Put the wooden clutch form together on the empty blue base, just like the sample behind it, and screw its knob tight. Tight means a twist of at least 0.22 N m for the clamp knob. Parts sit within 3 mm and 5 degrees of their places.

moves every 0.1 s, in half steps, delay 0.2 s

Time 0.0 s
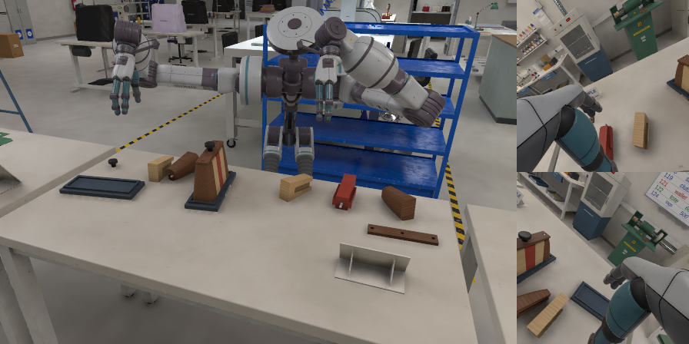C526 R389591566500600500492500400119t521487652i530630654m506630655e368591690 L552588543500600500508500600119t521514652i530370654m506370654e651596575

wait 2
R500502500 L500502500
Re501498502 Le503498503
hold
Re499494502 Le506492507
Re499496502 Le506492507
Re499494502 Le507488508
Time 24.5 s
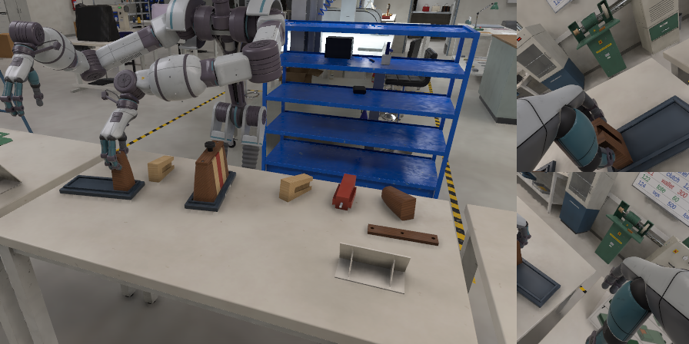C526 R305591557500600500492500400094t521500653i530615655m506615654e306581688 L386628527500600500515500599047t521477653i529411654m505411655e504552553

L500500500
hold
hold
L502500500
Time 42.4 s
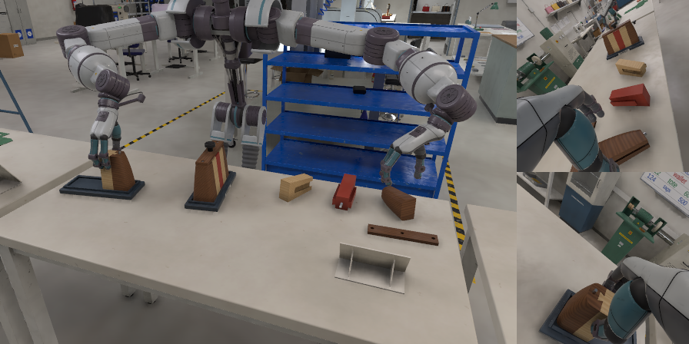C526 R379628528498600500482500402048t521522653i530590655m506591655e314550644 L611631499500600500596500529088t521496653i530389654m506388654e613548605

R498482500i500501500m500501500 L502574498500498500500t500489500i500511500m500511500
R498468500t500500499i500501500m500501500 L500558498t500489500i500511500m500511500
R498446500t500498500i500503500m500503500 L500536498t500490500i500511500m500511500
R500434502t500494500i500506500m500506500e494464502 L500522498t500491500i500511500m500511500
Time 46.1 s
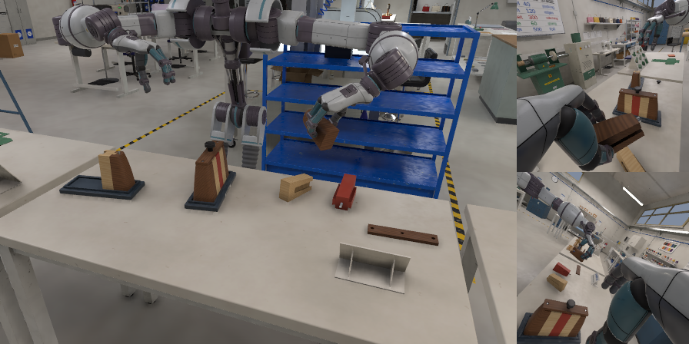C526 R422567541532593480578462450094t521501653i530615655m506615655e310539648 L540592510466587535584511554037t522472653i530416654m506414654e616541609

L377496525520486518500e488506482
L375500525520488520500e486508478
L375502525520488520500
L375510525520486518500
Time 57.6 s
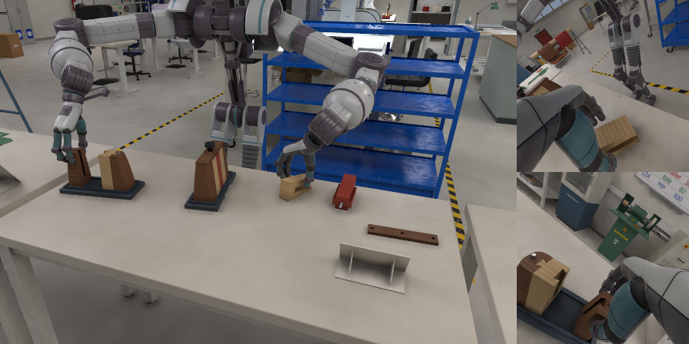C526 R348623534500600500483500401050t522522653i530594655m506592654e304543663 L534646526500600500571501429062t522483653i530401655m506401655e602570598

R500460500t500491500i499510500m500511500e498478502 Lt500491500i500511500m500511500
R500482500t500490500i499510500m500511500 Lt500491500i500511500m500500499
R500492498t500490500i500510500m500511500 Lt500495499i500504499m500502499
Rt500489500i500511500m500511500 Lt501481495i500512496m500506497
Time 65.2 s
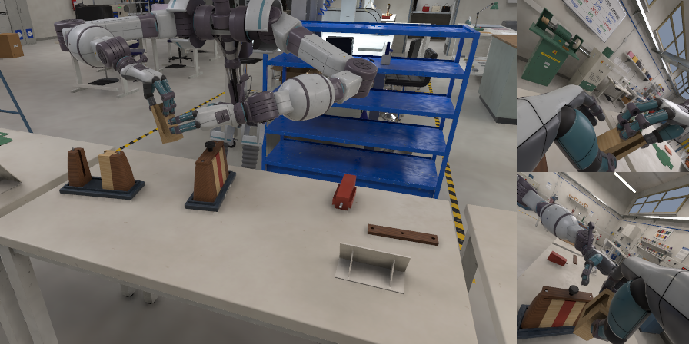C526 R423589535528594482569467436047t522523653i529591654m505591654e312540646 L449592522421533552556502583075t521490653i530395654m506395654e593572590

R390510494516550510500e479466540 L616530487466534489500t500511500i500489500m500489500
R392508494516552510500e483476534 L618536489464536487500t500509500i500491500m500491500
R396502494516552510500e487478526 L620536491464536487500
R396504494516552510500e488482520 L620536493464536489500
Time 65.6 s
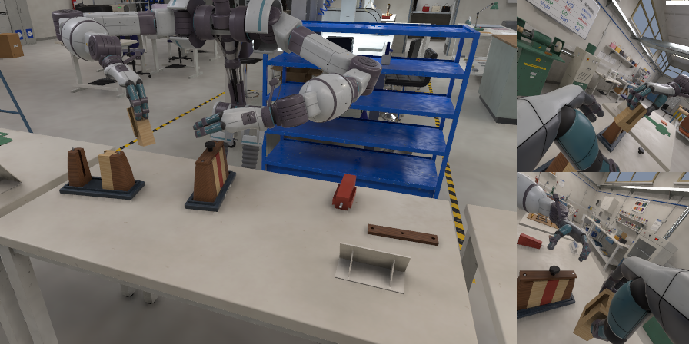C526 R401591534517597485545478413047t522523653i529591654m505591654e308533654 L473598519435550557572515568100t521502653i530382655m506382654e597570593

R394504494516550512500e492482514 L622532491464536489500
R396506494516550512500e498484508 L618528491464538487500
R400510496516548512500e500486502 L614528491464538487500
R412516496514542510500e502490498 L614528493464536487500
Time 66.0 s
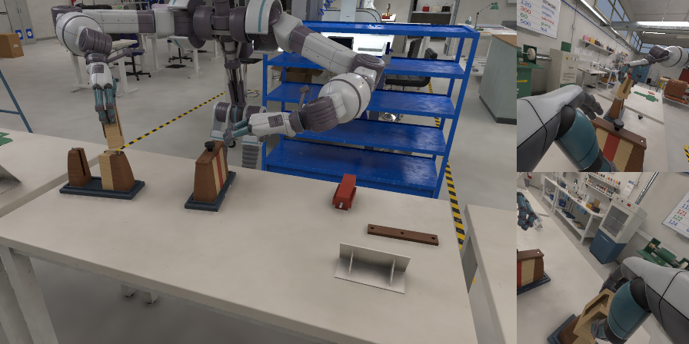C526 R379592533507599492512491401047t522523653i529591654m505591654e306530658 L498606518453569555587524544107t521506653i530379654m506379654e600567594

R432526498510532508500e502498496 L618530495464536487500
R456526497506518506500 L618524495464536487500
R476532501504508504500 L616528495464536485500
R488534500 L616536497464536485500
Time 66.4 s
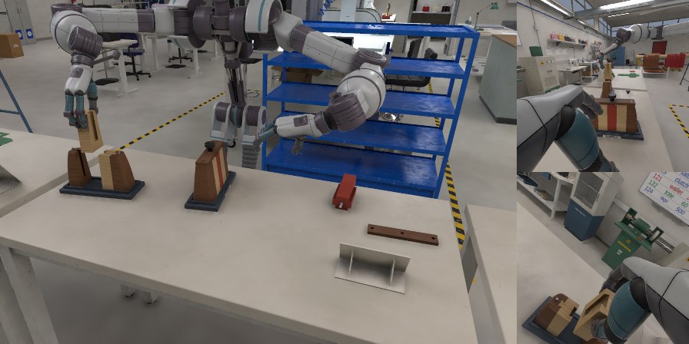C526 R362596532501600499485499401047t522523653i529591654m505591654e306529658 L522611516472586543596524515107t521506653i530379654m506379654e602564596

R492526498 L618538497464536487500
R496518498 L620538497464536487500
R498510500 L622538495464534487500e524474521
R500502502 L616534497466532487500
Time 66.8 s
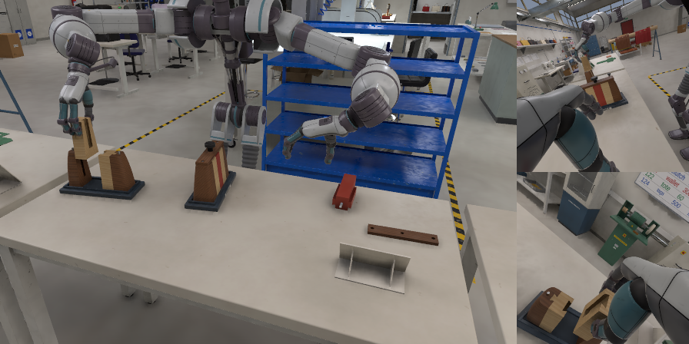C526 R359602532500600500483500401047t522523653i529591654m505591654e306532658 L547619514488596525598516486107t521506653i530379654m506379654e606561600

R500498502 L602532502472528489500
L570522502480520490500
L542512499488512494500
L516504498494506496500
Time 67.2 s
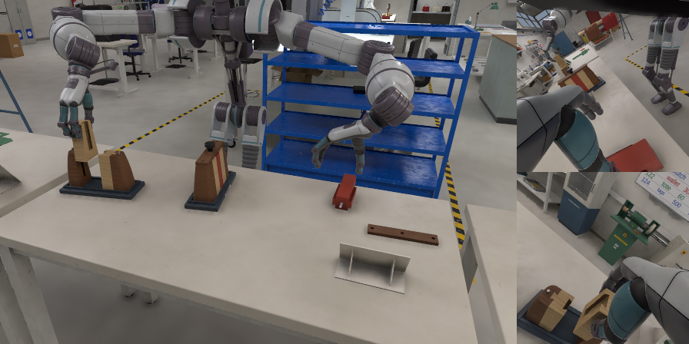C526 R359603532500600500484500401047t522523653i529591654m505591654e306532658 L570626513498600504593504463107t521506653i530379654m506379654e611556605

hold
hold
hold
hold
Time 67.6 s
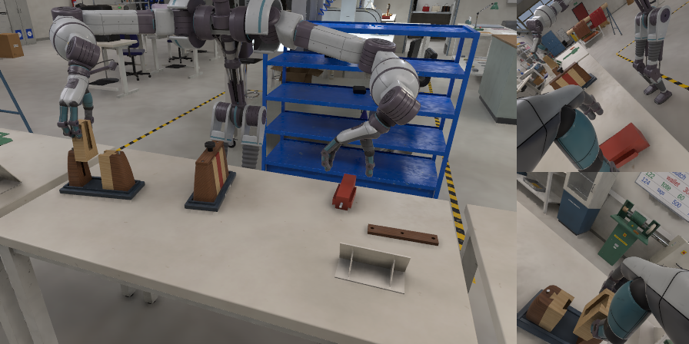C526 R359603532500600500484500401047t522523653i529591654m505591654e306532658 L573627513500600500592500460107t521506653i530379654m506379654e612556605

hold
hold
R502498500
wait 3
R498500498
R496502496502498498500
R494504496
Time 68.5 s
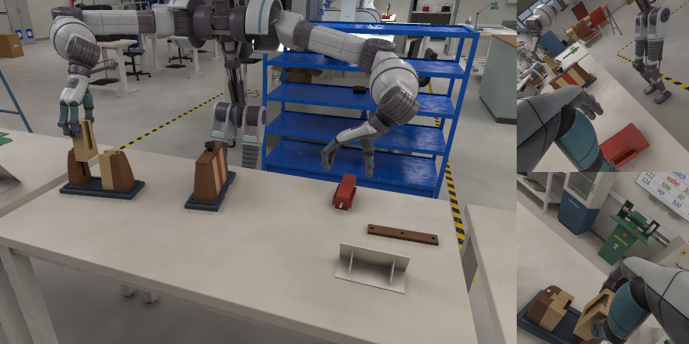C526 R359603532500600500484500401047t522523653i529591654m505591654e306532658 L573627513500600500592500460107t521506653i530379654m506379654e612556605

R496504498
R496506500
R498508500
R498512500
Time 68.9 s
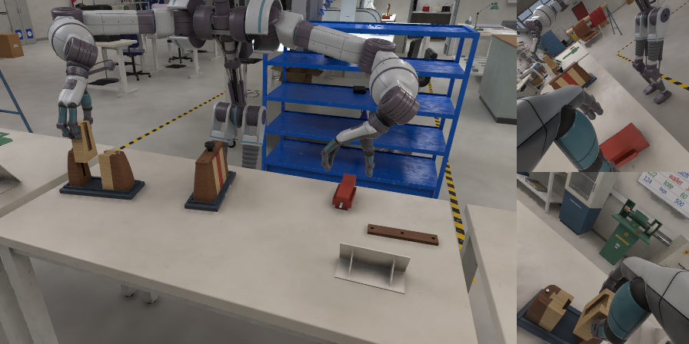C526 R358604531501600501485501401047t522523653i529591654m505591654e306533657 L573627513500600500592500460107t521506653i530379654m506379654e612556605

R500512500
R500512500
R500512500
R500510500t502539489m501487497
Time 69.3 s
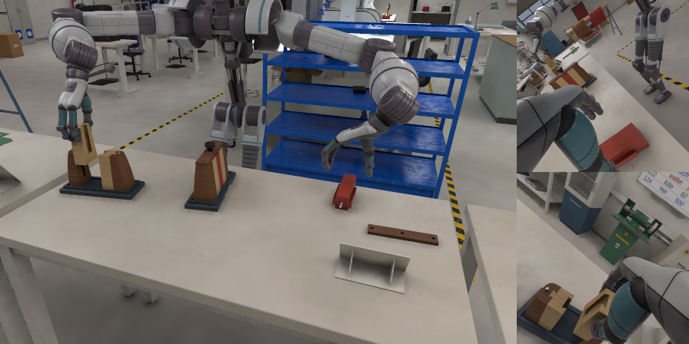C526 R358606531500600501484501401047t522523653i529591654m505591654e306534657 L573627513500600500592500460107t521506653i530379654m506379654e612556605

Re502494498
hold
hold
hold
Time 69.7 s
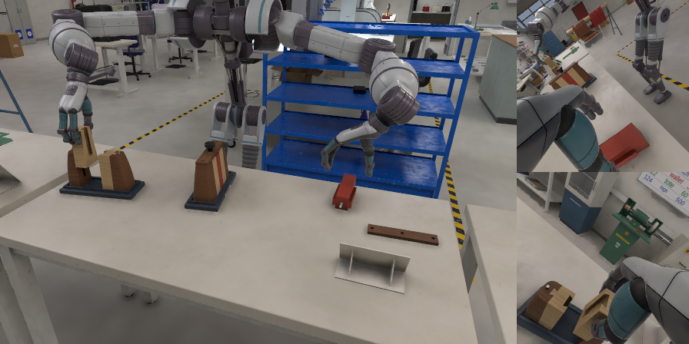C526 R358608531500600501484501401047t521523653i529591654m506591654e306534657 L573627513500600500592500460107t521506653i530379654m506379654e612556605

hold
R500508500
R502524500
R500542502
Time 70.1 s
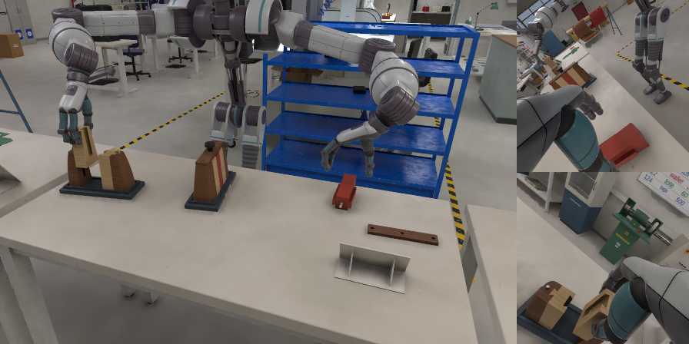C526 R358608531500600501484501401047t521523653i529591654m506591654e306534657 L573627513500600500592500460107t521506653i530379654m506379654e611556605

R498552500
R498558500 L500500500
R498560500e502524494
R498550500e502516494
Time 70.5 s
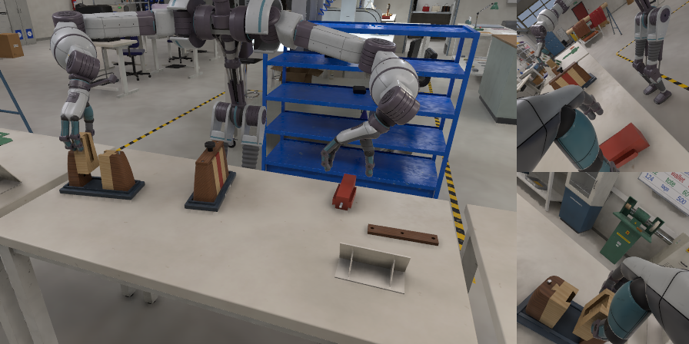C526 R358617531500600501485501401047t521523653i529591654m506591654e307539656 L573627513500600500592500460107t521506653i530379654m506379654e611556605

R498538500
R500520498
R500514500
R500510502
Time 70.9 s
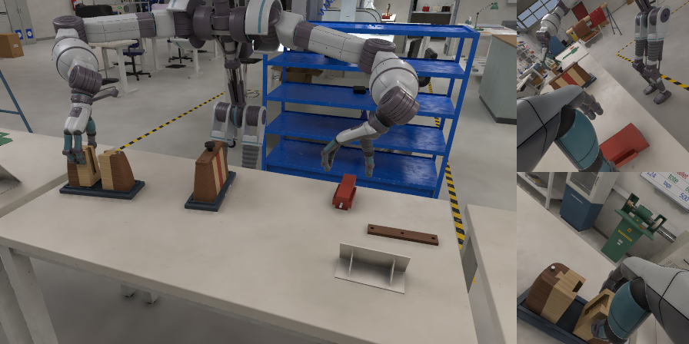C526 R357626531500600501484501401047t521523653i529591654m506591654e307542655 L573627513500600500592500460107t521506653i530379654m506379654e612556605

R500506500
hold
hold
hold
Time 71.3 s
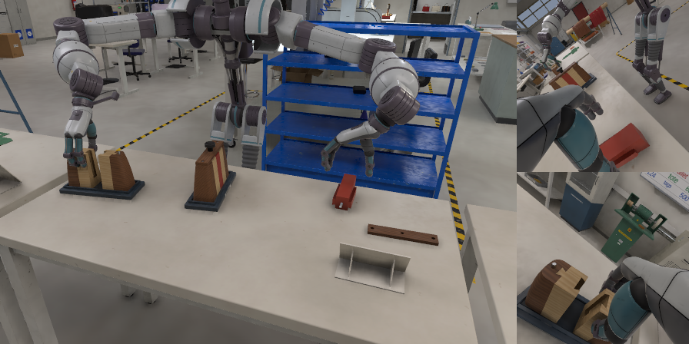C526 R358628531500600501484501401047t521523653i529591654m506591654e307543655 L573627513500600500592500460107t521506653i530379654m506379654e612556605

hold
hold
R498502500
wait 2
Rt502520496i500487497m500493498 L500526502500498500500t500495500i500504500m500504500
R500498500t500499500i500499500m500499500 L500554504t500491500i500508500m500507500
R500498500i500501500m500501500 L500574504t500489500i500510500m500510500
R500494500 L502574502t500489500i500511500m500511500
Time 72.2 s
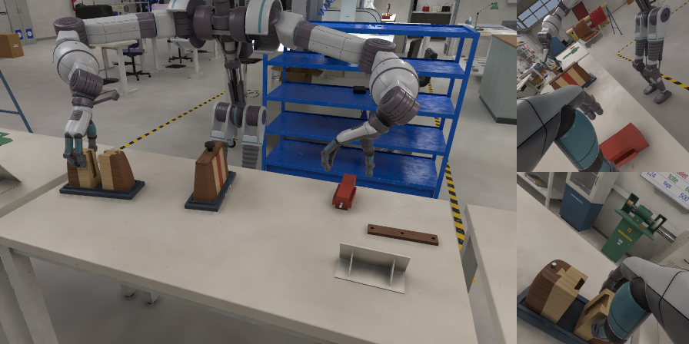C526 R357628531500600501484501401048t521523653i529591654m506591654e307543655 L573630513500600500592500461102t521503653i530381654m506381654e611558605

R500484500t500501500i500501500m500501500 L502564502t500489500i500511500m500511500
R500468500t500500499i500501500m500501500 L502552502t500488500i500511500m500511500
R500446500t500496500i500505500m500505500 L500534500t500488500i500511500m500511500e494508494
R500432500t500492500i500508500m500508500 L500524498t500489500i500511500m500511500
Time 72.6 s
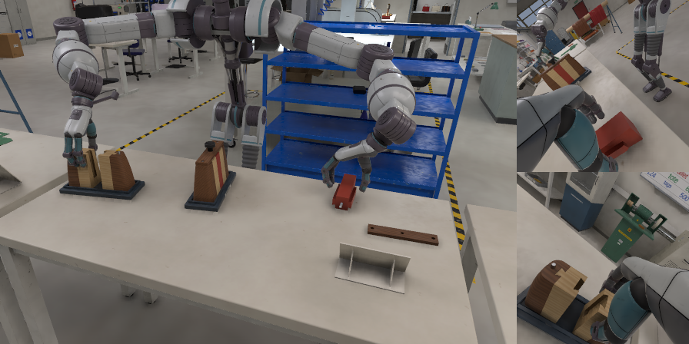C526 R357626531500600501484501401052t521520653i529592654m506593655e307542656 L573644514500600501592501461075t521489653i530395654m506394654e609563604

R500438500t500491500i500511500m500510500e498466506 L500510498t500491500i500511500m500511500
R500456502t500491500i500511500m500511500 Lt500504500i500499500
R500478500t500491500i500511500m500511500 L500502500t501489499i500507499m500502499
Rt500490500i500511500m500511500 Lt502472495i500515497m500505498
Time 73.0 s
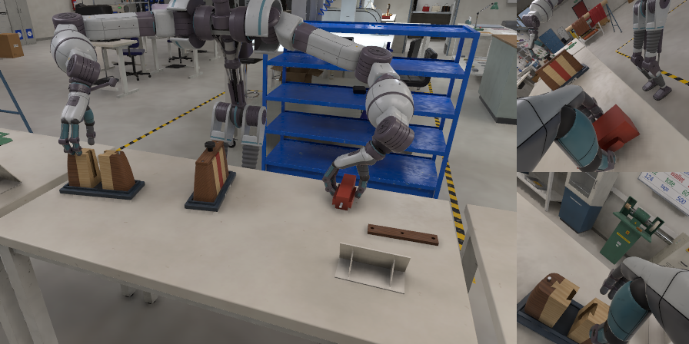C526 R357614532500600501484501401069t521513653i529602655m506602655e306536657 L573648514500600500592500461056t521481653i530405655m506405655e608563603

Rt500492500i500508500m500508500 Lt503459490i500523495m500508497
L500500498500498500500t503462491m500510497
R500498500 L500500500t504461490i500526494m500514497
L500500500
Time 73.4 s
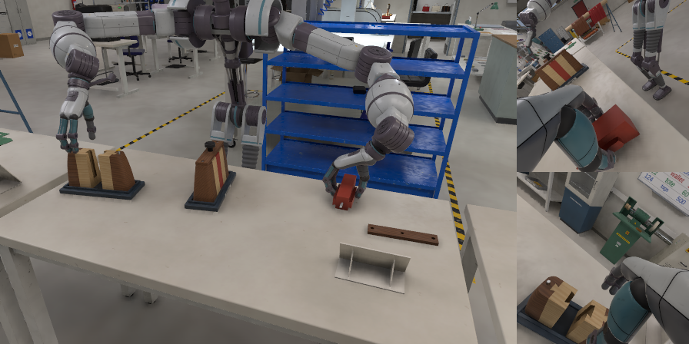C526 R357613531500600501484501401092t521502653i530615655m506614655e306536657 L573648514500600500592500461054t521479653i530406654m506405654e608563603

Lt504461490
hold
R506496500502504498500 L500492500
R518486500506508496500 L498476500
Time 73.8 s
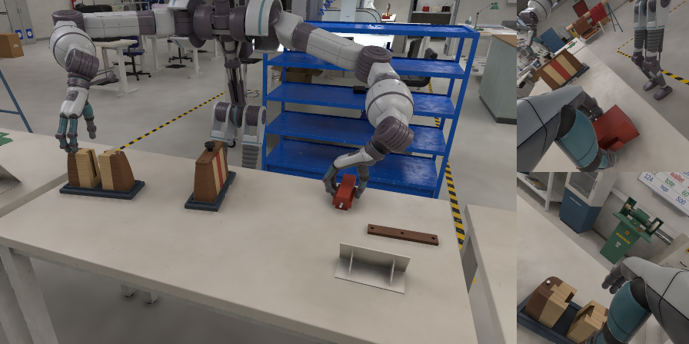C526 R357612532500600501484501401094t521501653i530615655m506615655e306536657 L573648514500600500592500461053t521480653i530406654m506406654e608563603

R534468495510518494500 L496452500
R550450493514528490500 L492428502498502500500
R564440491520536486500e533466439 L482410504496504502500
R576440488522540486500e542462429 L464398507494506506500
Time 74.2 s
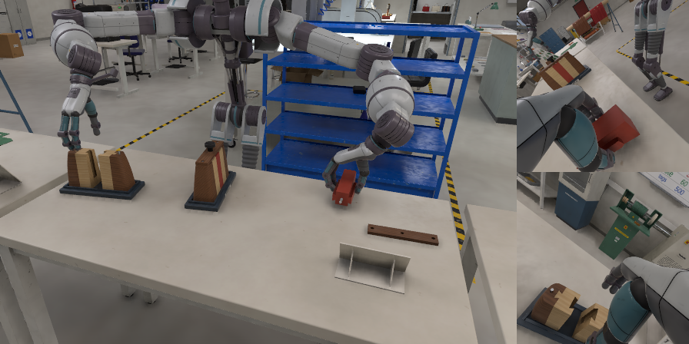C526 R363607531506600507473508404094t521501653i529615655m506615655e309534652 L573640514500600500592500461054t521480653i530407654m506406654e610560605

R582438484524542485500e550462423 L444392509492506510500
R586434482524542483500e554464423 L428388514490508512500
R582434486524542483500e554466429 L420392516490510512500
R578436492524542483500e553468437 L418396512490510512500
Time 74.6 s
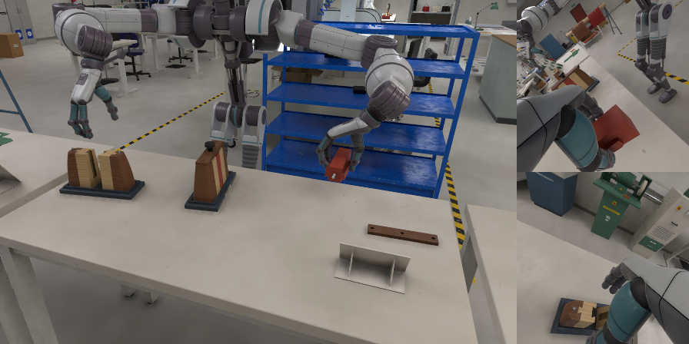C526 R380594529521596518449527418094t521501653i529615655m506615655e318526638 L562619515495600494590502457054t521480653i530407654m506406654e615552608

R576430492524544483500 L418400510488510512500
R576434490526544483500 L416410512488512514500
R572436488524540485500 L408428516486514516500
R564444489520534488500 L396450516484514518500
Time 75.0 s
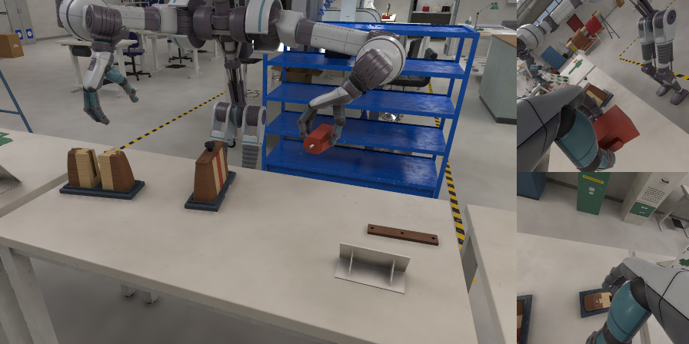C526 R397580527539589524432546443094t521501653i529615655m506615655e328521626 L545599518487598486586505450054t521480653i530407654m506406654e615548609

R548460493516526490500 L384468523482514518500e494506490
R528476497510518492500e522486484 L377474527482516520500e490508488
R510486500506510496500e512488494 L375476529480518520500
R502490500 L377478527480518520500
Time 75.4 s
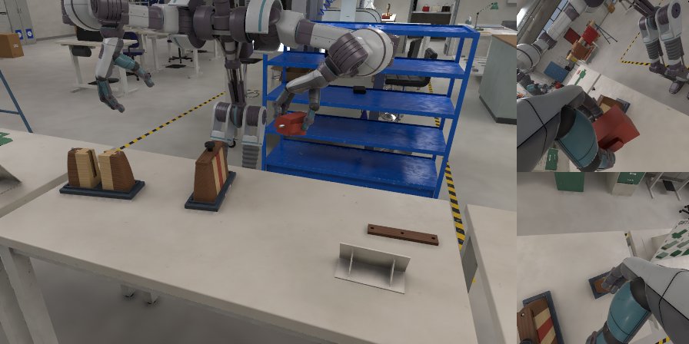C526 R408572526551582525426557463094t521501653i529615655m506615655e336518619 L522591521474594477580508441053t521480653i530407654m506406654e614550607

R502502502 L378490523482516520500
L378498517480516520500
L378504513480516520500
L376510517480518520500e459546463
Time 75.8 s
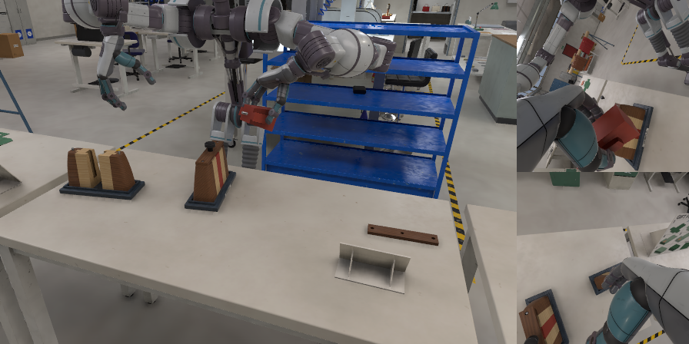C526 R408571526552582525426557465094t521501653i529615655m506615655e337517619 L496587526459586469571509430053t521480653i530407654m506406654e609556602

R498500500 L372512519480518520500t505460489e453550461
L370510521480516520500e447554459
L370514519480516520500e441560459
L372518519480516520500e435562461
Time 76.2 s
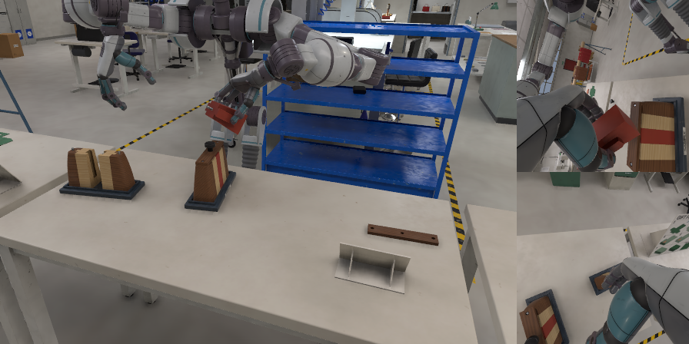C526 R408570526552582525426557465094t521501653i529615655m506615655e337517619 L470589529444575464561508421053t522480653i530406654m506406654e599566593

L374520517480518520500e429562464
L376522519480516520500e425562468
L382524521480516518500e425560470
L388520519482514516500e427556474
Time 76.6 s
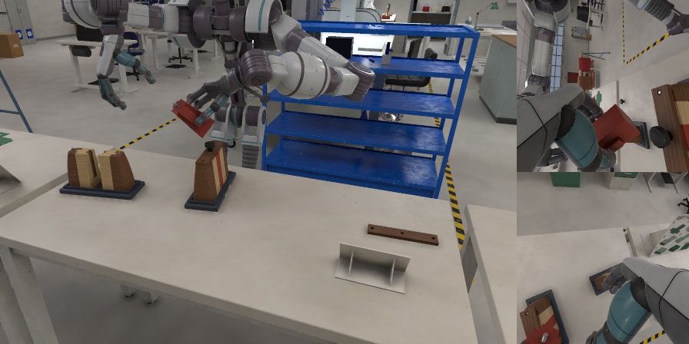C526 R408570526552582525426557465094t521501653i529615655m506615655e337516619 L444592532431562463551504414053t522480653i530406654m506406654e585578586

L410514514486510514500e438542479
L440508509490506508500
L472502503494504504500
R502500502 L492500502
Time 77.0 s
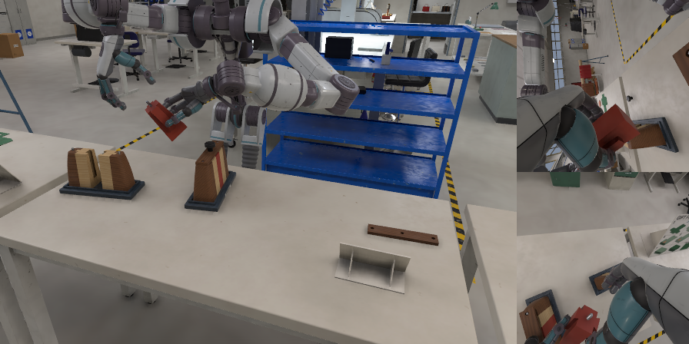C526 R408570526552582525426557465094t521501653i529615655m506615655e337517619 L425594535423551463544500410053t523479653i530406654m506406654e573587581

hold
L500500500
Lt502461490i499526494
hold
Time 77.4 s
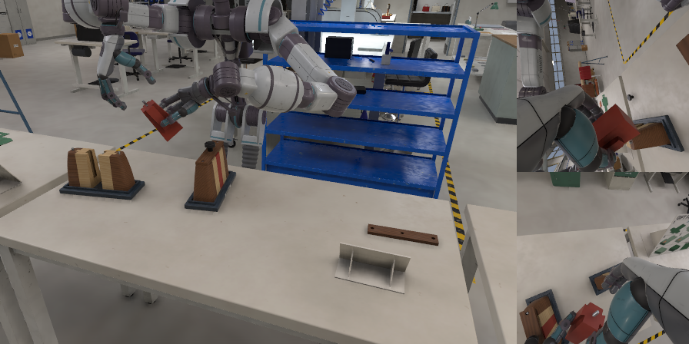C526 R408570526552582525426557465094t521501653i529615655m506615655e337517619 L424594536422550463543499410053t523480653i530406654m506406654e572588581

R502504500t500504500i500498500m500499500
R512522504t500507500i500495500m500495500
R524542509502498498500t500510500i500492500m500492500
R532558515t500511500i500490500m500489500
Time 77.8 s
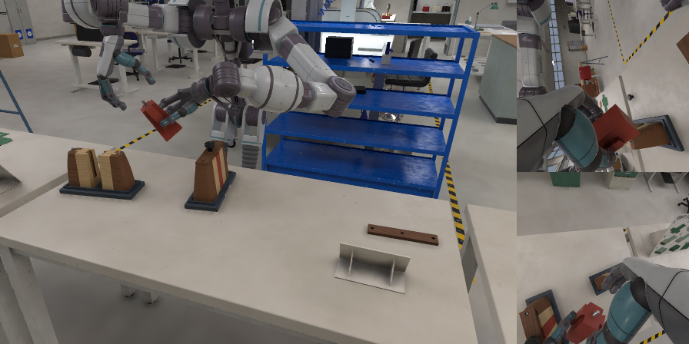C526 R409572526552582525426557465089t521504653i529613655m506614655e337517619 L424594535422550463543499410053t522480653i530406654m505406654e572588581

R534562517502498498500t500512500i500489500m500489500
R532554517t500511500i500489500m500489500
R528544517t500510500i500489500m500489500e504514496
R520526514t500509500i500489500m500489500e502504498
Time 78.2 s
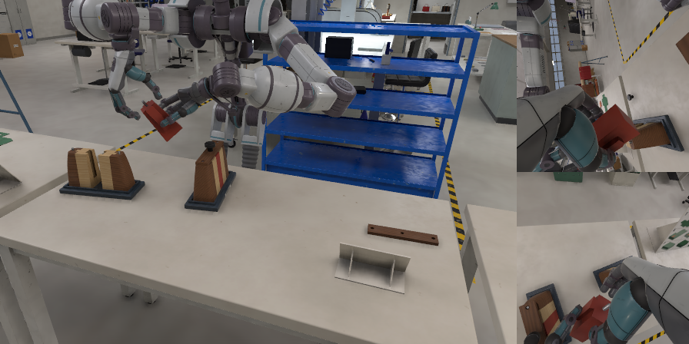C526 R415584529552581527427559465062t521518653i529600655m506600655e337524617 L424595535422550463543500410053t522480653i530406654m505406654e572588581

R510514508t500508500i500489500m500489500
R504508504t500497500i500499500m500499499
Rt501511498i500492498m500496498
Rt502527494i500484496m500492497
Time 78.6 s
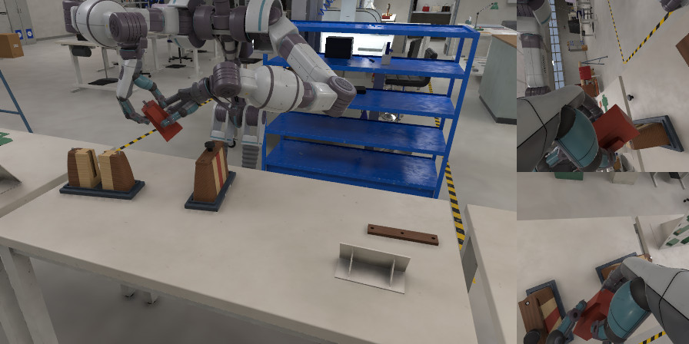C526 R418587531552581526427558465050t521522653i529592655m506592655e337525617 L424595536422550463543500410053t523480653i530406654m505406654e572588581

Rt504538490i500476494m500488497
hold
Rt504537489i500474493m501485496
L498500500t500470493i499520496m501510497
R502504500 Lt500490499i500507499m500503499
R502506500 L498502498t500501500i500499500m500499500
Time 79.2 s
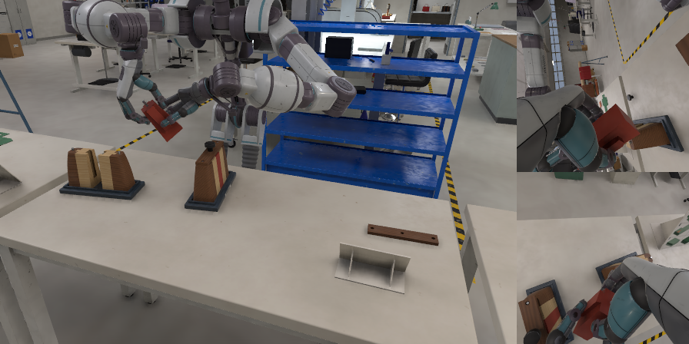C526 R418588531552581527427558465047t521525653i530592654m506592654e337525617 L424595536422550463543499410053t522480653i530406654m505406654e572588581

R502506500 L498504498
R502504502 L500502500t499500500i500499500m500499500
R502502502 L504498504t499500500i500499500m500499500
L514490508t499502500i500497500m500497500
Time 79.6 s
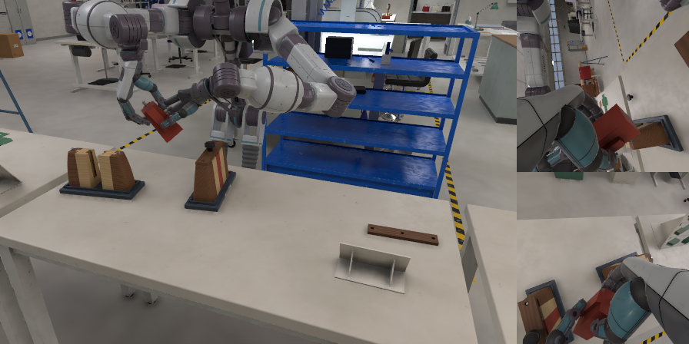C526 R418589531552581527427559465047t522525653i530592654m506592654e338525617 L424595535422550463543499410058t523482653i530405654m506405654e572588581

R498498500 L534478515t499506500i500493500m500494500
R494498500500498502500 L556468521t499508499i500491500m500491500
R484498500496490506500 L576468518504494502500t499508500i500490500m500490500
R470496499492482510500 L586476510508488502500t500508500i500490500m500489500e583462544
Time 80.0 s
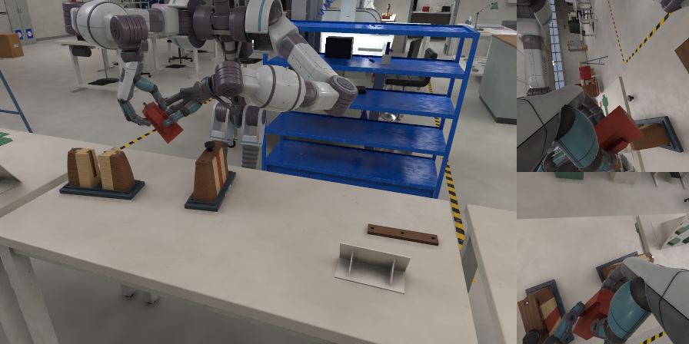C526 R418589531552581527427559465047t522525653i530592654m506592654e337525617 L429592537422550463543499410066t522486653i530400655m506400655e578585584

R450496497486470514500 L596498492514478502500t500509500i500489500m500489500
R434494495480462518500 L603514472520468502500t500510500i500489500m500489500
R426496498478456520500 L609530460524462501500t500511500i500489500m500489500e588456570
R426494498478456522500 L613532451526458501500t500508500e582446568
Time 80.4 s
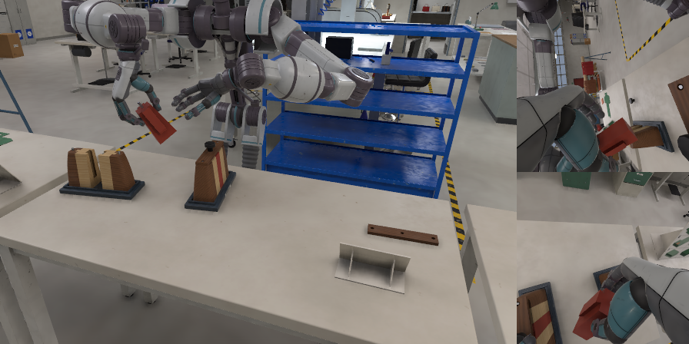C526 R410589531541587528429550449047t522525653i530592654m506592654e333524621 L447589537426552457553506415090t522496653i530386655m506387655e595578594

R426496500478454522500 L613532449526458503500i499497500e573442564
R426498500479454522500 L611532449526458503500
R424498500478456522500e453490555 L609532448524458501500i500501500
R424494502479456522500e453488559 L607532446524458501500
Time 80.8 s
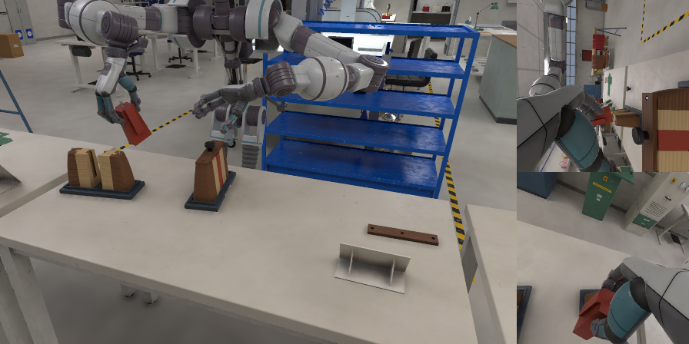C526 R394589530518596524444529422047t522525653i530592654m506592654e325521630 L470596527439560448574521437109t521506653i530377655m506378655e610567607

R426496502478456522500e453496563 L611532444526456501500
R430502504480458520500e455508563 L613532443526456501500
R442508501482466516500e463510553 L611528443524458501500
R458520501488476510500 L609536448524458501500
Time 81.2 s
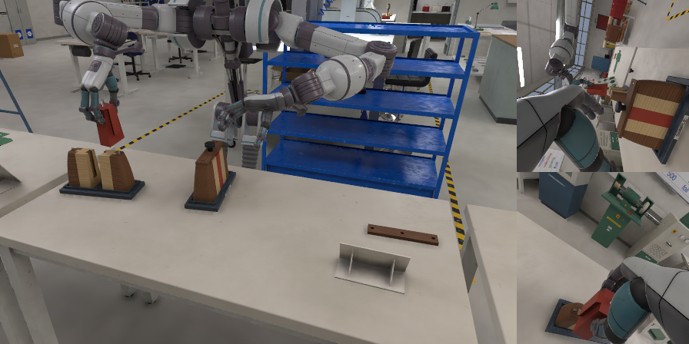C526 R378589529496599511469509405047t522525653i530592654m506592654e316520642 L494603516455570444589531467108t521506653i530378655m506378655e618555616

R480528500494488506500 L611542447526456501500
R494522500 L615540445526456501500
R502520502 L615542447526458501500
R500514502 L613542449524458501500
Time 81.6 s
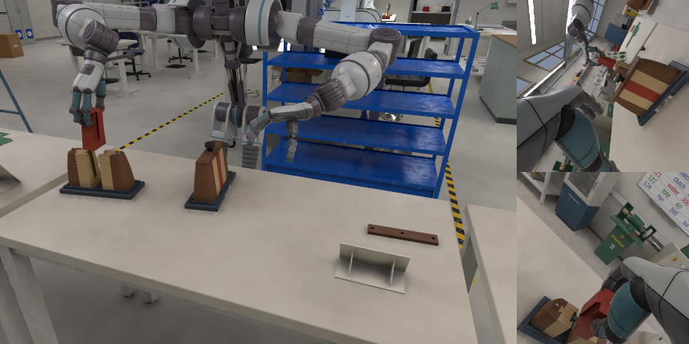C526 R370592529488599502483500401047t522525653i530592654m506592654e312523647 L517610505470579447593536501108t521506653i530378655m506378655e622546620

L611534448524458499500
L611530450526458499500
L611528450526456499500
L613532451526456501500
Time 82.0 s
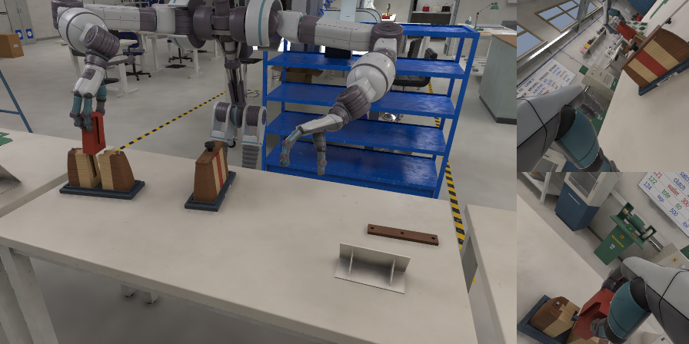C526 R370595530488599502483500402047t522525653i530592654m506592654e312524647 L541619495483588456588534534108t521506653i530378655m506378655e622544620

L611532447526456501500
L609534442526458499500
L609532438524458499500e479534470
L611532440524456499500e475536465
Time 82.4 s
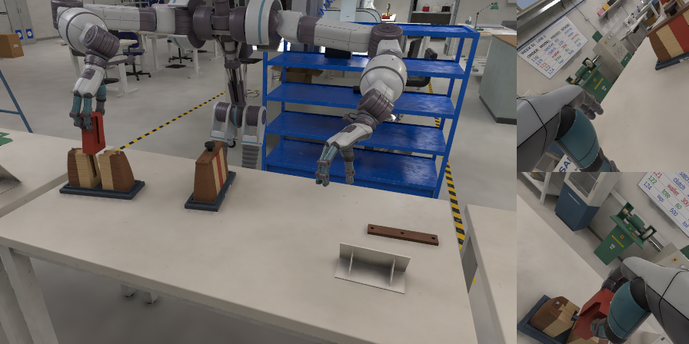C526 R370595530488599502483500402047t522525653i530592654m506592654e312524647 L564625485493595470572526565108t521506653i530378655m506378655e620548618

L613528439526456499500e469540459
L611538444526458499500
L601534444524460499500
L587528448520464498500
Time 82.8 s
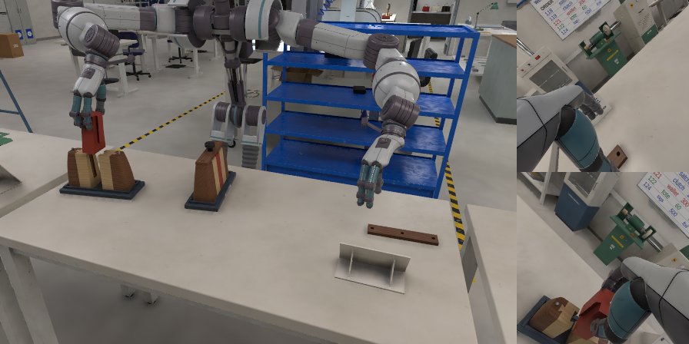C526 R370595530488599502483500402047t522525653i530592654m506592654e312525647 L587632473498599487549512586108t521506653i530378655m506378655e614557609

L559522463514476498500
L536514479508486496500
R500498502 L514504492
L504500498
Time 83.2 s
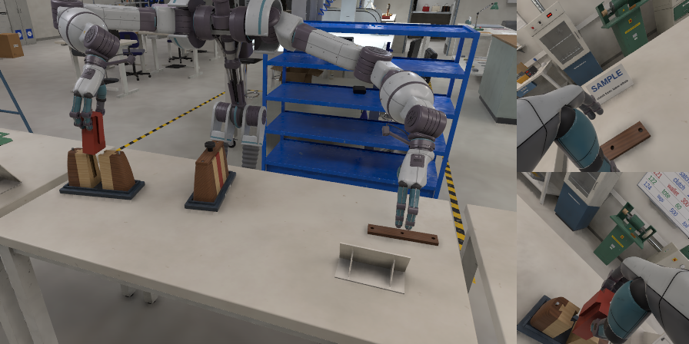C526 R370595529488599502483500402047t522525653i530592654m506592654e312524647 L603638465498600500530501596108t521506653i530378655m506378655e605564599

L498500500500500498500
hold
hold
hold
